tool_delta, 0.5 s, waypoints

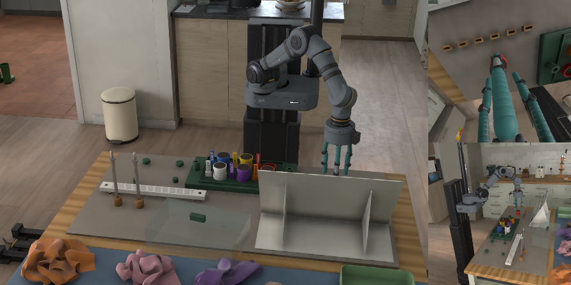R 407 1048 1663, 0 100 0, -94 0 -34, 67. Base. Camera 1141, -1 48 88, 100 2 0

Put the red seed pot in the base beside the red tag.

R503500543500500500500 B500500500
